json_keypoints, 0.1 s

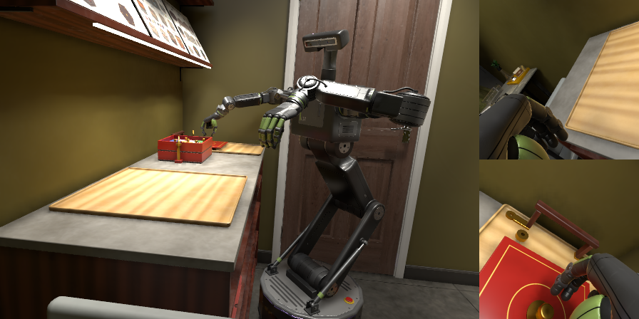R 318 -647 943, 4 -5 -100, 70 -71 6, 34, tips 16 24 123, 24 72 125, 6 74 125, -10 40 65, -21 39 59. L 502 293 1049, 20 5 -98, -95 -23 -21, 24, tips 15 -27 124, 21 -66 125, 4 -67 126, -12 -66 122, -27 -69 109. Base. Camera 1006 1049 1196, -46 -86 -22, -89 46 4
{"right": {"points": [312.9, -641.5, 1063.0, 299.1, -627.7, 941.5, 336.8, -666.2, 944.9], "thumb": [15.6, 24.1, 123.2], "index": [23.6, 71.9, 125.1], "middle": [5.9, 74.2, 124.7], "ring": [-9.9, 40.3, 65.3], "little": [-21.3, 38.9, 59.0]}, "left": {"points": [477.5, 287.2, 1165.9, 480.8, 288.2, 1043.9, 523.1, 298.2, 1053.3], "thumb": [15.0, -27.0, 124.2], "index": [21.0, -66.3, 125.3], "middle": [3.6, -66.5, 125.6], "ring": [-12.2, -66.3, 121.6], "little": [-27.3, -68.7, 109.1]}, "base": [0.0, 0.0, 0.000]}

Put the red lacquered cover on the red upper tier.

{"right": {"points": [315.6, -650.5, 1051.2, 302.4, -637.6, 930.0, 337.4, -673.3, 932.7], "thumb": [15.7, 24.9, 123.5], "index": [23.5, 70.7, 125.3], "middle": [5.9, 73.1, 124.9], "ring": [-10.0, 39.9, 65.8], "little": [-21.0, 39.1, 58.9]}, "left": {"points": [477.6, 287.3, 1166.0, 480.7, 288.1, 1043.9, 523.2, 298.2, 1053.3], "thumb": [15.0, -26.7, 124.4], "index": [21.0, -66.1, 125.3], "ring": [-12.2, -66.5, 121.7], "little": [-27.4, -68.8, 109.2]}}
